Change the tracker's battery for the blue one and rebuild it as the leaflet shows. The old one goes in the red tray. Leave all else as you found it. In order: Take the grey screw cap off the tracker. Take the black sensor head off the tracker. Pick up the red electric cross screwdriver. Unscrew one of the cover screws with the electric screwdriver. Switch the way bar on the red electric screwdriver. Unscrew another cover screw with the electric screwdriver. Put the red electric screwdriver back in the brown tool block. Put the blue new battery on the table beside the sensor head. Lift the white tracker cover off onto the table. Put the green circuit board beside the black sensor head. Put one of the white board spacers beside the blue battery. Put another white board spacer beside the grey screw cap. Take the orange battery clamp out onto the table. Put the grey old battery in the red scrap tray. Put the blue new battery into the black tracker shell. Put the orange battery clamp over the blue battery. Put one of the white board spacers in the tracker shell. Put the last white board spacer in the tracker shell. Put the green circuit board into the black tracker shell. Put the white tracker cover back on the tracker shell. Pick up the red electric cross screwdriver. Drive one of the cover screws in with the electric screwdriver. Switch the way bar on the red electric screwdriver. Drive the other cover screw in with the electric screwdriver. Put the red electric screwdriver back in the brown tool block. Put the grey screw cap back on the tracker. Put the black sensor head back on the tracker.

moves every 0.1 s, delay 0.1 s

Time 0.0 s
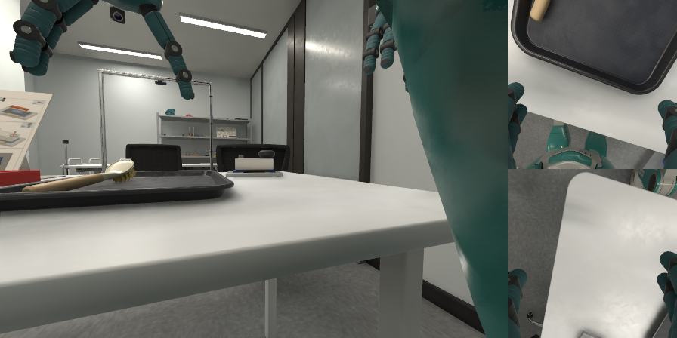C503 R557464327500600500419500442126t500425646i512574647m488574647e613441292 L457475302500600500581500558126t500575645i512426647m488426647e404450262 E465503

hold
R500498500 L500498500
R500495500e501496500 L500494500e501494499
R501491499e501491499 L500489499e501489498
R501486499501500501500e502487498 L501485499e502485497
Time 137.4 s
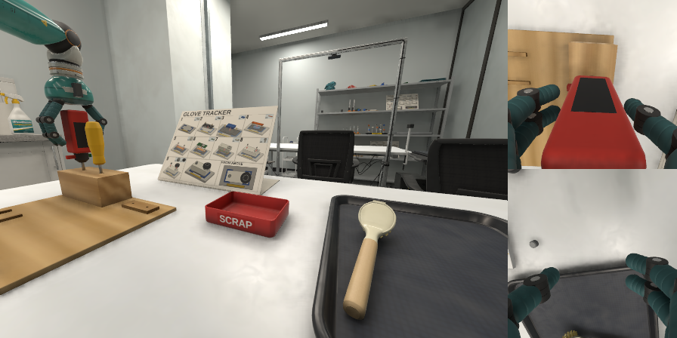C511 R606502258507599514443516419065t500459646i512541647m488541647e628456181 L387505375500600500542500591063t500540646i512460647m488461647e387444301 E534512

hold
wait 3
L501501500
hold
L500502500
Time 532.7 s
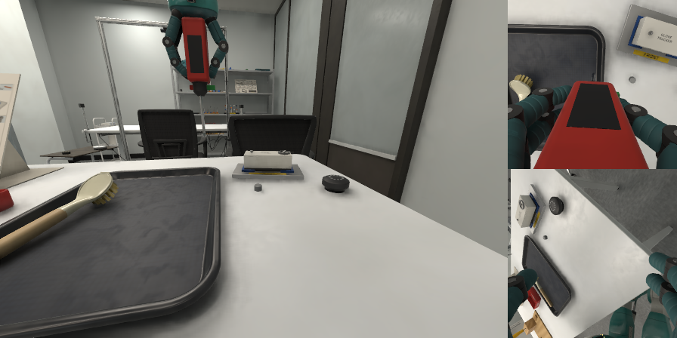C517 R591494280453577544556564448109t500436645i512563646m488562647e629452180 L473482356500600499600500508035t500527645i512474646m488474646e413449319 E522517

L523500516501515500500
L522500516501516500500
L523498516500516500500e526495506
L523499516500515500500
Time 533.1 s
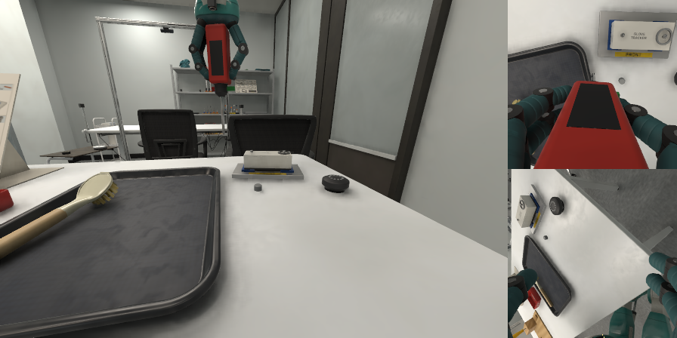C517 R591494280453577544556564447109t500436645i512563646m488562647e629452180 L483483363500600500599500485035t500527645i512474646m488474646e425447323 E522517

L523498515501515500500e528494505
L522499515501515500500
L521499515500515499500
L519500514500514500500
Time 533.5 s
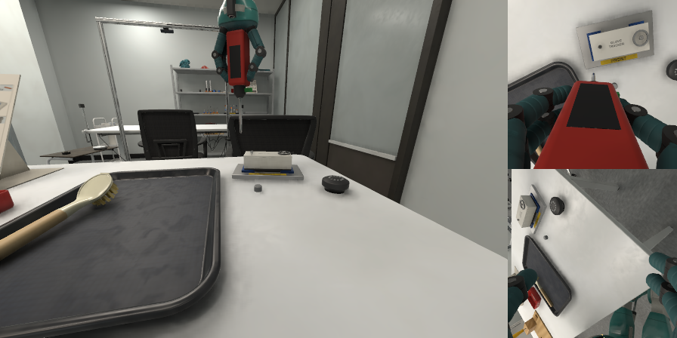C517 R591494280453577544556564447109t500436645i512563646m488562647e629452180 L493483370500600499593500463035t500527645i512474646m488474646e437446325 E522517

L517498513501512500500
L513498510501509500500
L508499506501506500500
L505500503500504500500
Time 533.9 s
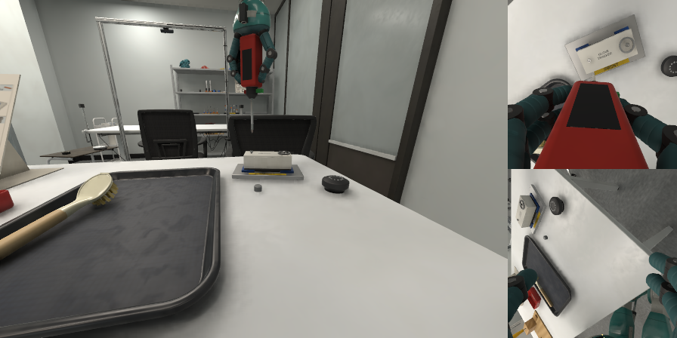C517 R591494280453577544556564447109t500436645i512563646m488562647e628452180 L498483374500600500586500450035t500527645i512474646m488474646e446446325 E522517

L502499502t500472489m500524492
hold
hold
hold
hold
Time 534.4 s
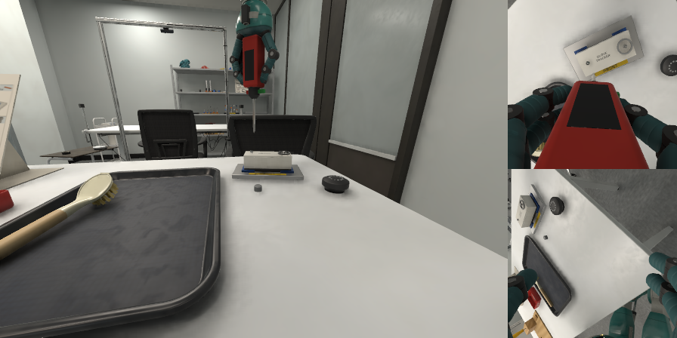C517 R591494280453577544556564448109t500436645i512563646m488562647e629452180 L499483375500600500586500448035t500527645i512474646m488474646e448446325 E522517

R501500503500500499500
R503499508500501498500
R504498515501502497500
R505498521501503495500
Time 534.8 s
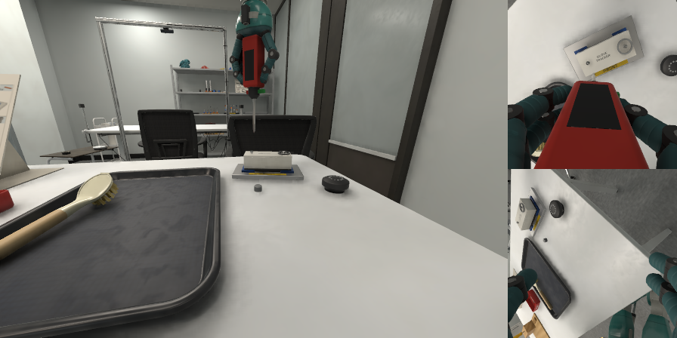C517 R592494284456578545557563447109t500436645i512563646m488562647e629450183 L499483375500600500586500448035t500527645i512474646m488474646e448446325 E522517

R505498527501503494500
R503497533502502494500
R498498539503502494500e501487535
R493499545504502494500
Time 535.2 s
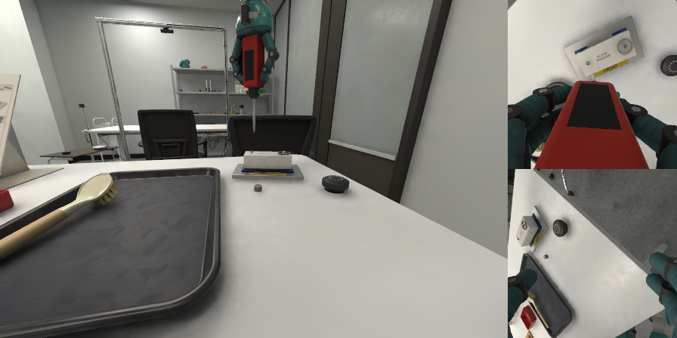C517 R594493298464580548560559447109t500436645i512563646m488562647e629443196 L499483375500600500586500448035t500527645i512474646m488474646e448446325 E522517

R487501549505501495500e498493545
R479501552507500497500
R470504554507499499500e493502552
R462505555507498501500
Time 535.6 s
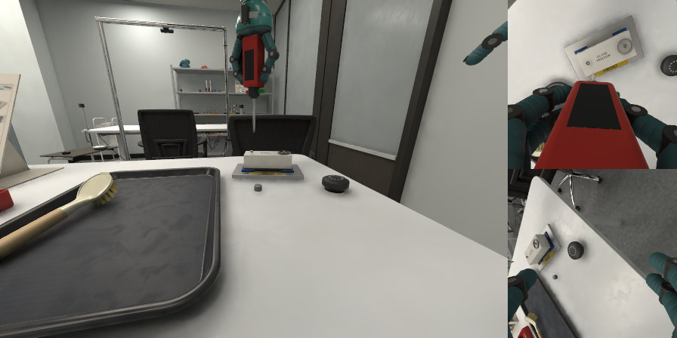C517 R585493321468577555563560452109t500436645i512563646m488562647e627441218 L499483375500600500586500448035t500527645i512474646m488474646e448446325 E522517

R455508552507497504500e489514553
R448509548508497507500e487520552
R443512544507497509500e485525549
R441512539507497511500e483528545
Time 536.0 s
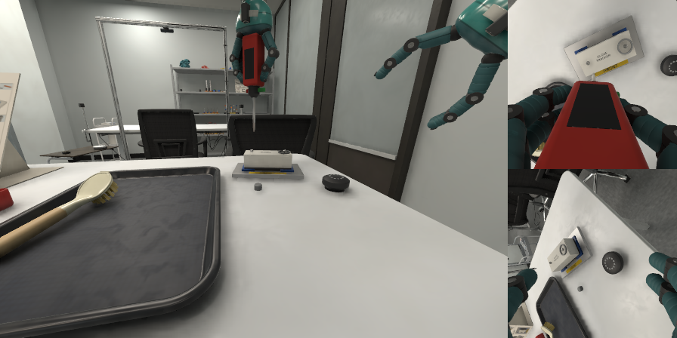C517 R563497342459569560560570461109t500436645i512563646m488562647e621448241 L499482375500600500586500448035t500527645i512474646m488474646e448446325 E522517

R441512532505497512500e482530541
R445510526504498513500e481530534
R448509521504498514500
R454508517503499513500e483530523
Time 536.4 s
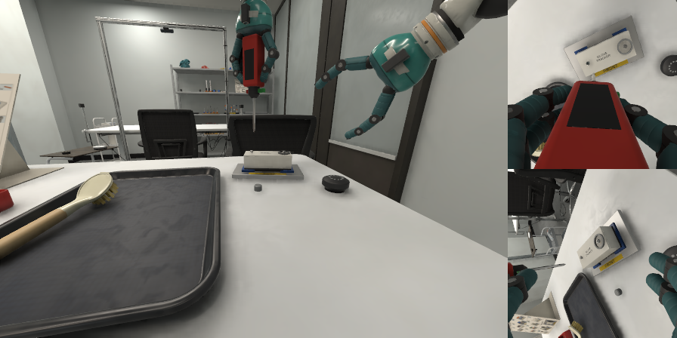C517 R538502354444556562546582467109t500436645i512563646m488562647e613461257 L499482375500600500586500448035t500527645i512474646m488474646e448446325 E522517

R462506513502499511500
R469504509501500510500e487522513
R477502506501500508500
R485503503501500505500
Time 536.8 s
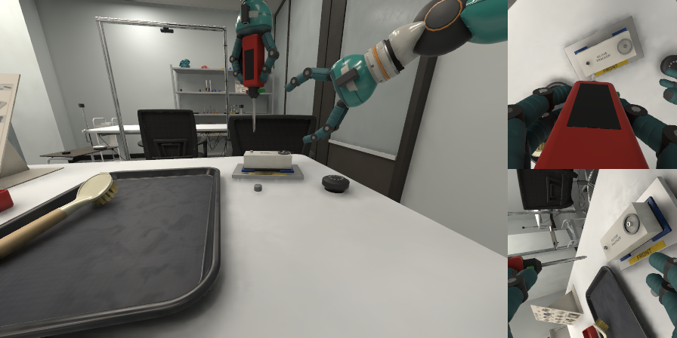C517 R524504359436546562534589469109t500436645i512563646m488562647e607471263 L499482375500600500586500448035t500527645i512474646m488474646e448446325 E522517

R493502501
R498500500500500501500
R500499500
hold
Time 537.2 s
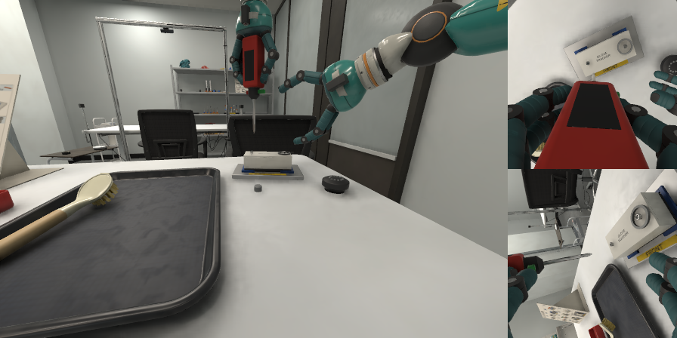C517 R522504359435544562532590469109t500436645i512563646m488562647e606473264 L499483375500600500586500448035t500527645i512474646m488474646e448446325 E522517

hold
R499500501
R497501502
R496501502
R495501503
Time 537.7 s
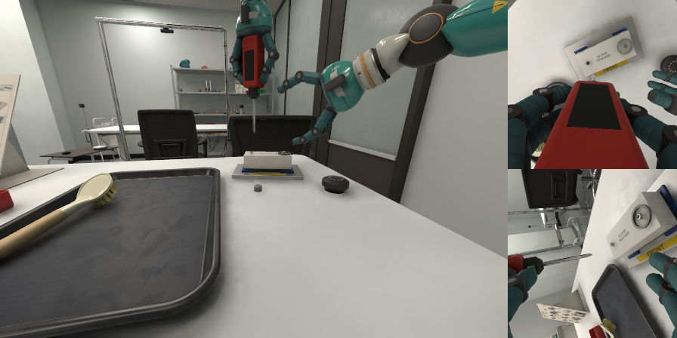C517 R521505360435544562532590469109t500436645i512563646m488562647e605473265 L499483375500600500586500448035t500527645i512474646m488474646e448446325 E522517

R495500503
R495501503
R496501503
R495500503
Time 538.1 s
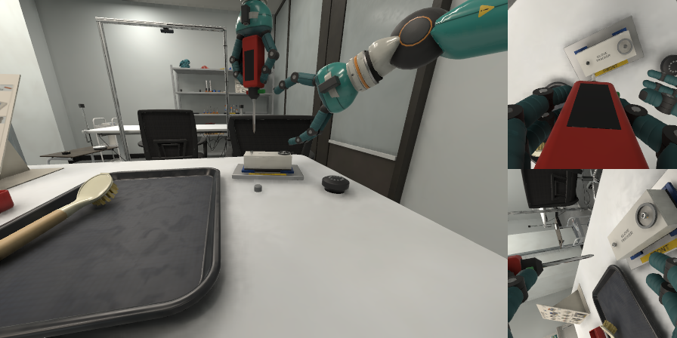C517 R519505361435544562532590469109t500436645i512563646m488562647e603473266 L499483375500600500586500448035t500527645i512474646m488474646e448446325 E522517

R495499502
R494500502
R495500503
R495499503
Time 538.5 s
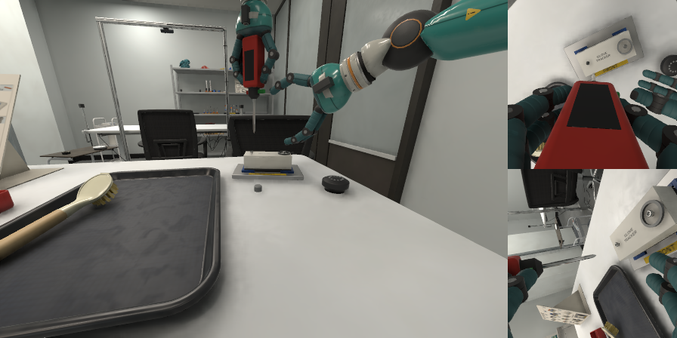C517 R517505362435544562532590469109t500436645i512563646m488562647e601473268 L499483375500600500586500448035t500527645i512474646m488474646e448446325 E522517

R495499502
R495500502
R496500502
R496499502
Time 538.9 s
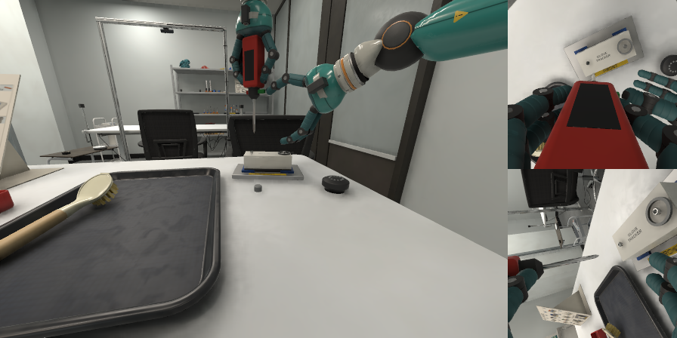C517 R514505363435544562532590469109t500436645i512563646m488562647e599473269 L499483375500600500586500448035t500527645i512474646m488474646e448446325 E522517

R496499502
R496499502
R496500502
R496500502
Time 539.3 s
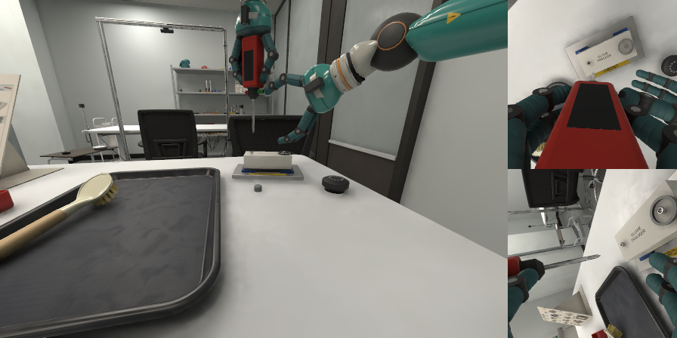C517 R513505364435544562531590469108t500437645i512563646m488562647e598473270 L499483375500600500586500448035t500527645i512474646m488474646e448446325 E522517

R497500502t500499500 L501499499
R498500502
R497500501
R497500501
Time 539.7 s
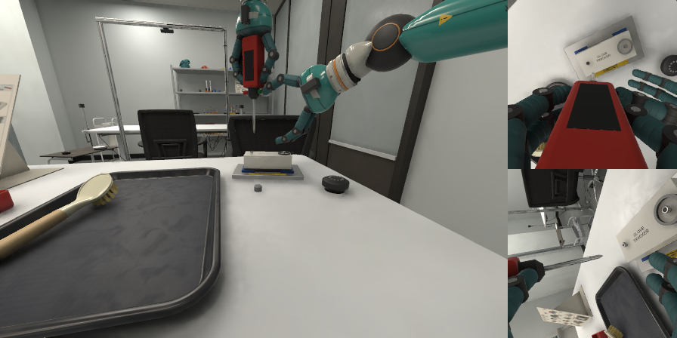C517 R512505365435544562532590469109t500437645i512563646m488562647e597473271 L499483375500600500586500448035t500527645i512474646m488474646e448446325 E522517

R497500501 Li500524491m500524491
R497500501
hold
hold
R501500498t500498500
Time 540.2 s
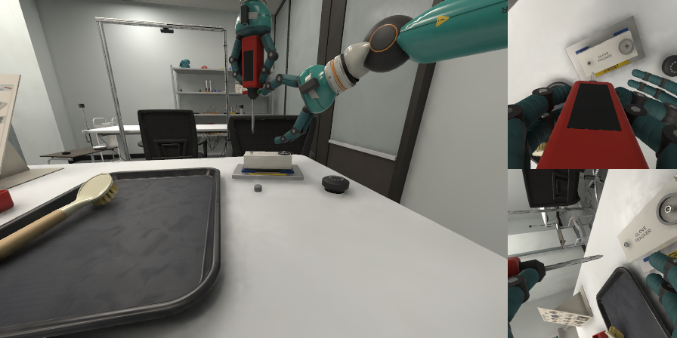C517 R512505365435544562531590470108t500437645i512563646m488562647e597473271 L499483375499600500586501449035t500527645i512474646m488474646e447446325 E522517

R505500496
R511500493t500498500
R516500490
R520499488t500501500
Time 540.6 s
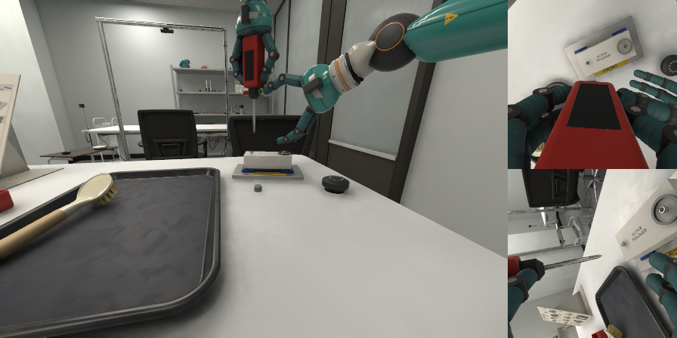C517 R515505363435544562532590469110t500435645i512563646m488562647e601473268 L499483375500600500586500448035t500527645i512474646m488474646e448446325 E522517

R522499487t500501500
R514500491
hold
R500500499
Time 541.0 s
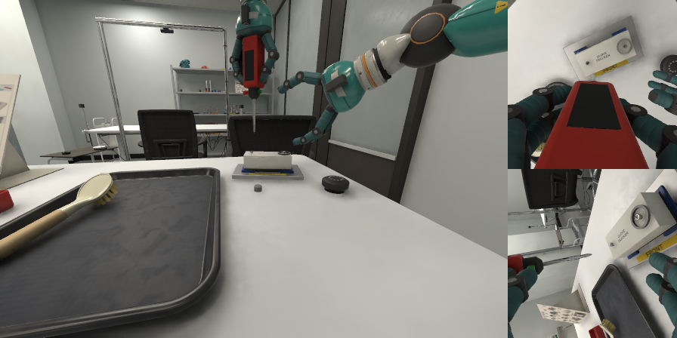C517 R522505359435544562532590469109t500436645i512563646m488562647e606473264 L499483374500600500586500448035t500527645i512474646m488474646e448446325 E522517

hold
hold
R502500499
R507499498500500498500
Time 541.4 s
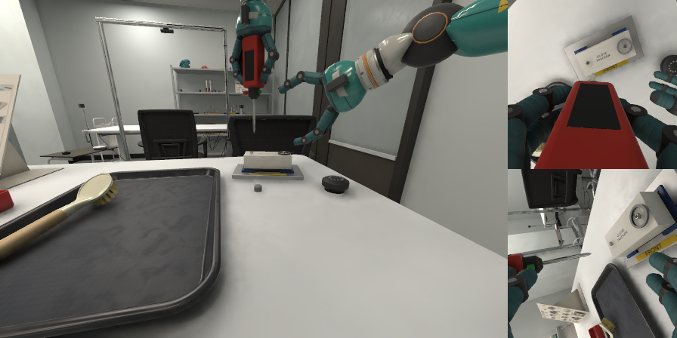C517 R522505359435544562532590469109t500436645i512563646m488562647e606473264 L499483375500600500586500448035t500527645i512474646m488474646e448446325 E522517

R515498496500500495500e507490494
R523496494500500493500
R531495491499501491500e514480486
R538495487498501490500e517475481
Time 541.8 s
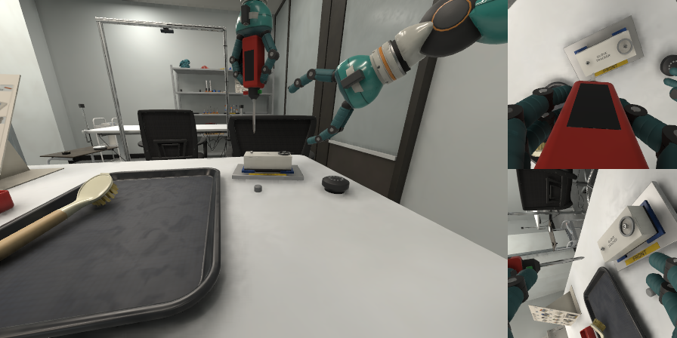C517 R532504356440551562540586469109t500436645i512563646m488562647e611468259 L499483375500600500586500448035t500527645i512474646m488474646e448446325 E522517

R544493483498501489500e519472476
R549492478497502488500e520472471
R553490474496502488500e520472466 Le501498500
R556488468495502488500e519471461
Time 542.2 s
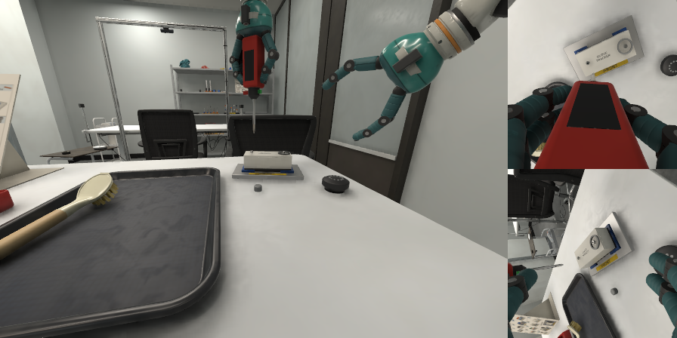C517 R553500347452562562553577464109t500436645i512563646m488562647e619455247 L499483375500600500586500448035t500527645i512474646m488474646e448446325 E522517

R556490462494503489500e518474456
R554488457494503491500e516477452
R550490452493502493500e514481449
R544490449493502496500e511485448
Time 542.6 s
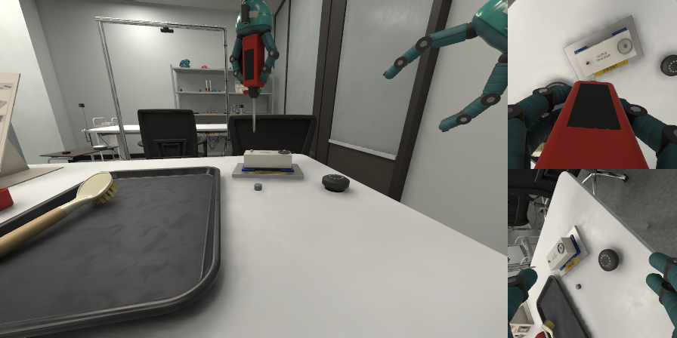C517 R577495328463573557561565456109t500436645i512563646m488562647e627445226 L499482375500600500586500448035t500527645i512474646m488474646e448446325 E522517

R538492447493502498500
R531495446493501499500e507497448
R523496448494500501500
R515498451494499503500
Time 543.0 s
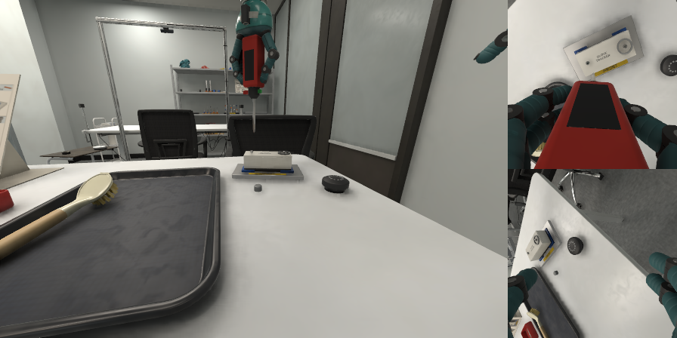C517 R591493305465578552561561449109t500436645i512563646m488562647e630444203 L499483375500600500586500448035t500527645i512474646m488474646e447445325 E522517

R509501454495498505500
R504500460496498505500
R500500466497498505500
R497501472498497505500e497511476
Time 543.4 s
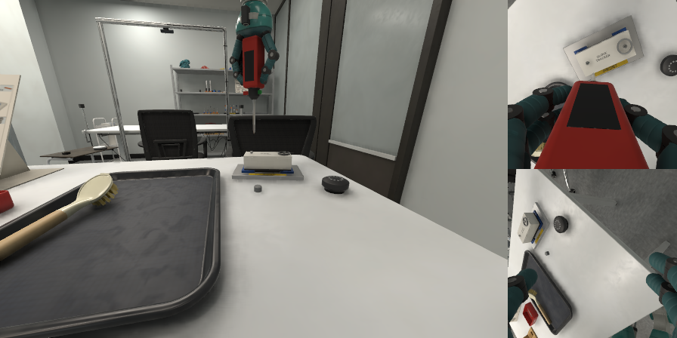C517 R593493287459578546558562447109t500436645i512563646m488562647e629448186 L499483375500600500586500448035t500527645i512474646m488474646e447446325 E522517

R497501479499497504500
R497500485499498503500
R498499491499499502500
hold
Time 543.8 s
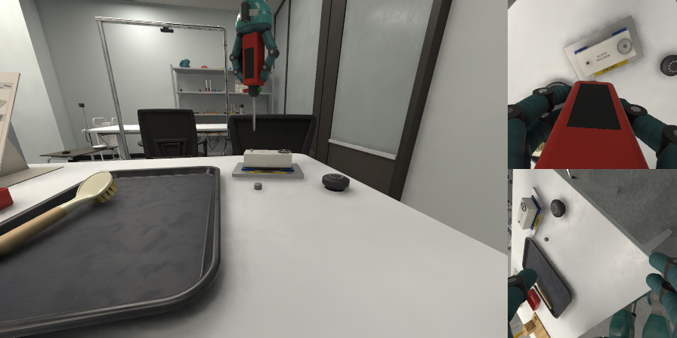C517 R591492280454577544556564448109t500436645i512563646m488562647e628449180 L499482375500600500586500448035t500527645i512474646m488474646e448445325 E522517

hold
hold
hold
L500500500500498500500
L500500500500495500500
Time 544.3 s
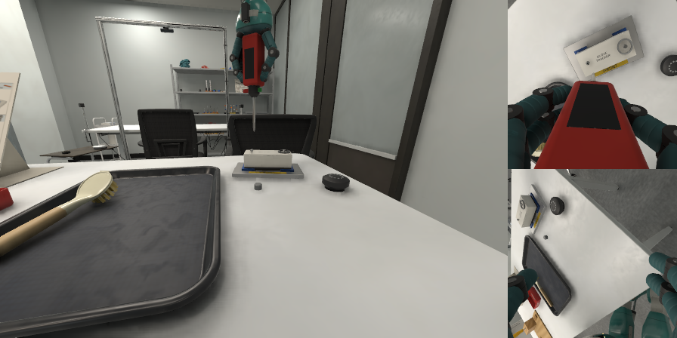C517 R591492280453577544556564448109t500436645i512563646m488562647e628449180 L499482375500600500586500449035t500527645i512474646m488474646e448446325 E522517

L500501500500491500500
L500501500500488500500
L499501501500485500500
L499501501500484500500
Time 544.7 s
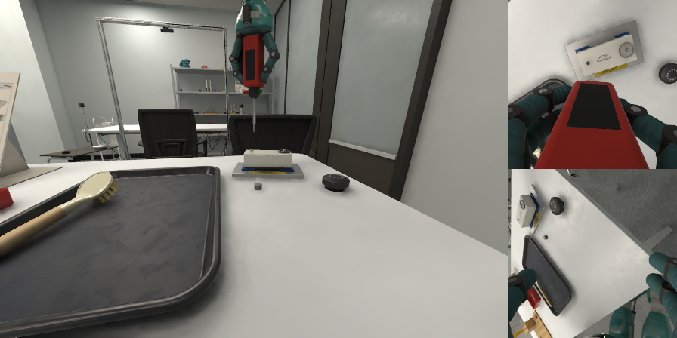C517 R591493280453577544556564448109t500436645i512563646m488562647e628449180 L499483375500600500592500462035t500527645i512474646m488474646e448446325 E522517

L500502500500483500500
L500502500500483500500
L500501501501483500500
L500501501501483500500
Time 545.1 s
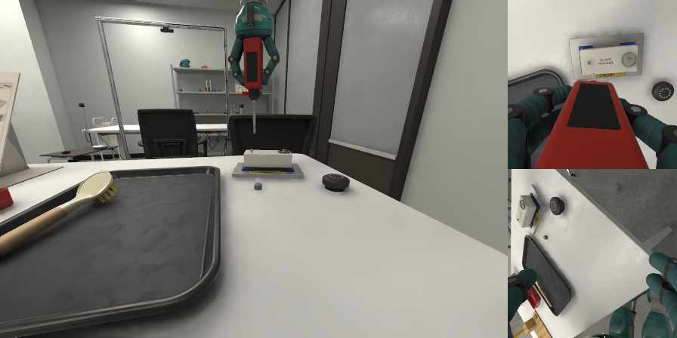C517 R591493280453577544556564448109t500436645i512563646m488562647e628449180 L499484375500600500599500487035t500527645i512474646m488474646e447446325 E522517

L500501500500483500500
L500501500500482500500
L500501501500483500500
L499502501500483500500
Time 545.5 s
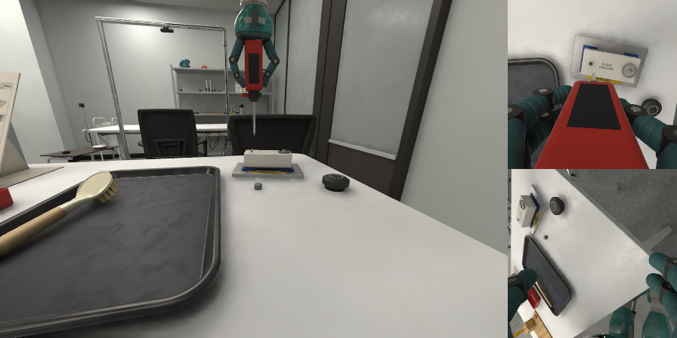C517 R591493280453577544556564448109t500436645i512563646m488562647e628449180 L499485376500600500599500513035t500527645i512474646m488474646e447447325 E522517

L500502500500483500500
L500502500500483500500
L500502501500483500500
L500502501500483500500
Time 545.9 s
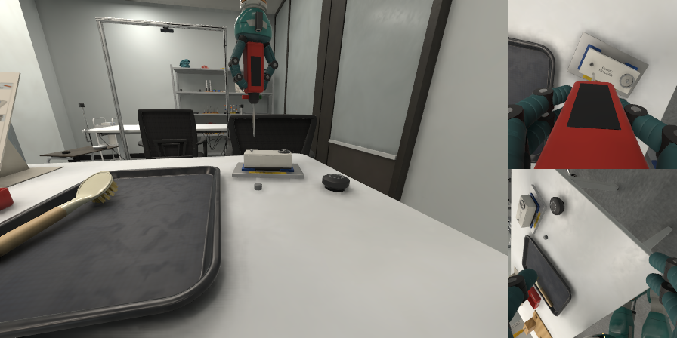C517 R591492280453577544556564448109t500436645i512563646m488562647e628449180 L499486376500600500593500538035t500527645i512474646m488474646e447447326 E522517

L500502501500483500500
L499502500500483500500
L499502500500483500500
L499502501500483499500
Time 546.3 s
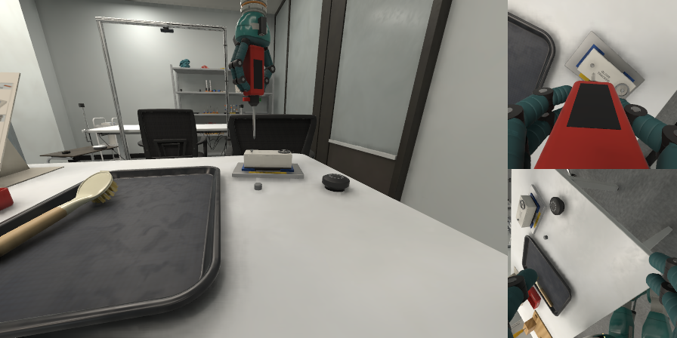C517 R591493280453577544556564448109t500436645i512563646m488562647e628449180 L499488376500600500580500560035t500527645i512474646m488474646e447448326 E522517

L500502501500483500500
L500502500500483500500
L500502500500483500500
L499502501500483500500
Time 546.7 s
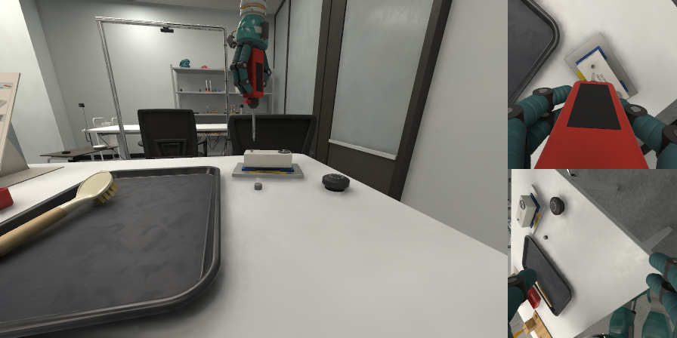C517 R591493280453577544556564448109t500436645i512563646m488562647e628449180 L499489377500600500562500579035t500527645i512474646m488474646e447448326 E522517

L499502501500483500500
L499502501500483500500
L499502501500483500500
L500502501500483500500
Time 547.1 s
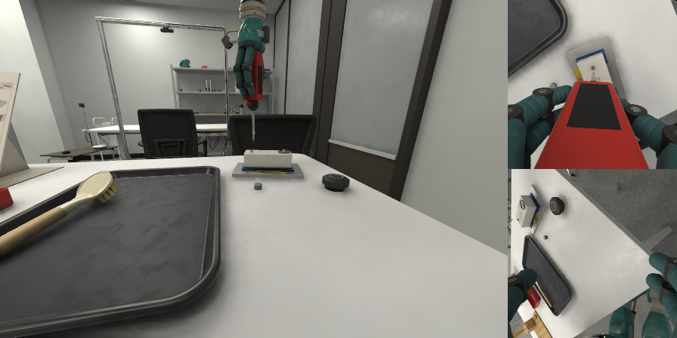C517 R591493280453577544556564448109t500436645i512563646m488562647e628449180 L498490377500600500539500592035t500527645i512474646m488474646e446449326 E522517

L500502500500483500500
L500502500500484500500
L499502500500487500500
L499501500500490500500
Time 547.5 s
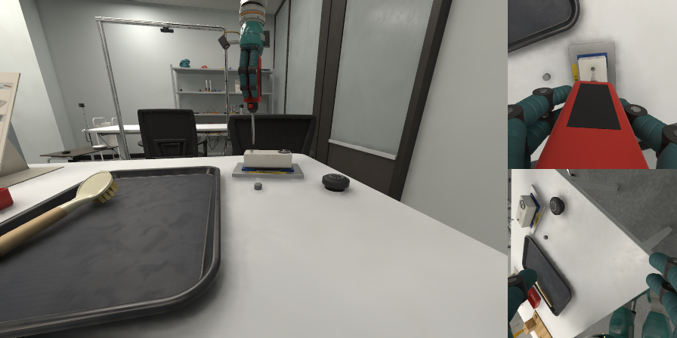C517 R591492280453577544556564448109t500436645i512563646m488562647e628449180 L498492377500600500516500599035t500527645i512474646m488474646e446450326 E522517

L500500500500493500500
L500500500501496500500
hold
L500499500
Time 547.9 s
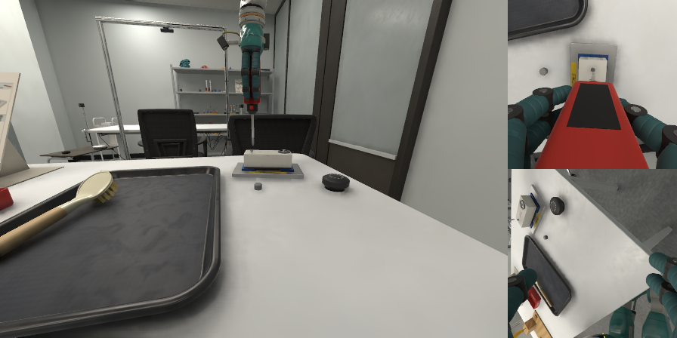C517 R591493280453577544556564448109t500436645i512563646m488562647e628449180 L498493377500600500507500600035t500527645i512474646m488474646e445450326 E522517

hold
hold
hold
L500498500
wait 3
L500500500499500500500
L500501500
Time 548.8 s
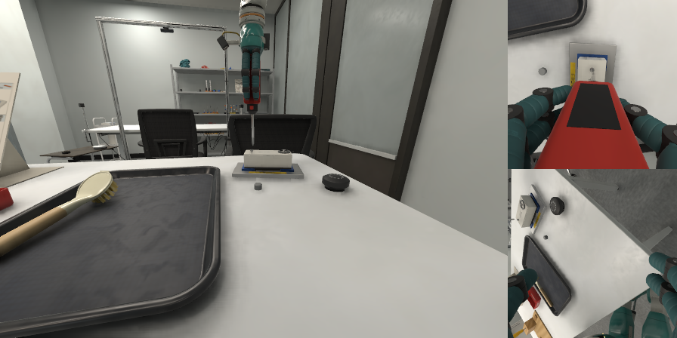C517 R591492280453577544556564448109t500436645i512563646m488562647e628449180 L498492378500600500507500600035t500527645i512474646m488474646e446450326 E522517

L499501500498500501500
L499501500
L499501500
L499501500
